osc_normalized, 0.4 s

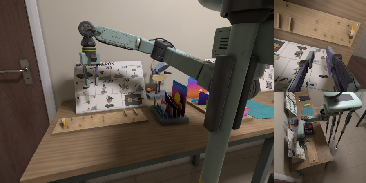R 580 481 184, 0 1 -100, -32 95 1, 31. Base. Camera -156 398 364, 93 -19 -31, -20 -98 1

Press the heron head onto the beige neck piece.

[-0.304, 0.438, -0.249, 0.002, -0.002, 0.032, 0.48, 0.000, 0.000, 0.000]
